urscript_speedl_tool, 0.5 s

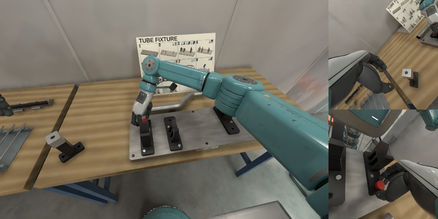R -83 427 319, 0 100 2, -57 1 -82, 27, tips 10 25 124, 23 67 125, 4 67 125. L -409 239 175, 0 100 0, 0 0 -100, 47, tips 15 -16 125, 24 -77 126, 6 -78 125. Base. Camera 1337, 0 75 67, 100 0 0

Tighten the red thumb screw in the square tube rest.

speedl(in_tool([0.001, 0.001, -0.002, -0.01, 0.00, -0.74]), a=5) # right
rq_move(167) # right
set_thumb([0.010, 0.004, 0.001]) # right
set_index([-0.003, 0.002, 0.002]) # right
set_middle([0.000, 0.001, 0.000]) # right
speedl(in_tool([0.000, 0.000, 0.000, 0.00, 0.00, 0.00]), a=5) # left
rq_move(129) # left
set_thumb([0.000, 0.000, 0.000]) # left
set_index([0.000, 0.000, 0.000]) # left
set_middle([0.000, 0.000, 0.000]) # left
set_base([0.000, 0.000, 0.000])
